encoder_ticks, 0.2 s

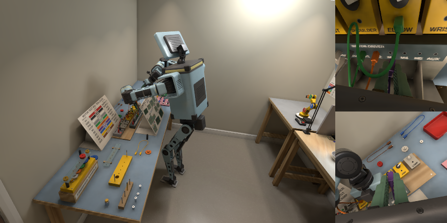R joints 110 4 -96 118 50 -98 -59, 415 59 286, 68 5 -73, -8 -99 -14, 11. L joints 83 31 -87 85 97 -96 -122, 396 162 92, -52 -3 -85, 7 -100 0, 11. Torso joints 476. Base. Camera -578 1449 995, 39 -78 -49, -87 -49 8
3303,2091,958,3387,2619,932,1372,11,2997,2405,1053,3021,3155,960,661,11,476,0,0,2048

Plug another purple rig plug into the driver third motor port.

3300,2077,957,3385,2618,925,1382,0,2991,2421,1053,3040,3153,964,664,0,476,0,0,2048
